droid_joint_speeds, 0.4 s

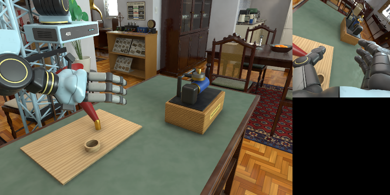R joints 70 59 15 96 45 70 -89, 563 -371 187, 48 77 -43, 86 -29 43, 97, tips 0 -61 176, 30 59 178, 0 59 178, -30 59 178. Torso joints 678. Base. Camera 863 -894 446, -28 87 -41, 95 31 -1

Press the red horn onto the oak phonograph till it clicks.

[0.08, 0.19, -0.07, -0.16, -0.47, 0.25, -0.56, 0.35, 0.000, 0.000, 0.000, 0.000, 0.000, 0.000, 0.000, 0.000, 0.000, 0.000, 0.000, 0.000, 0.003, 0.000, 0.000, 0.000]
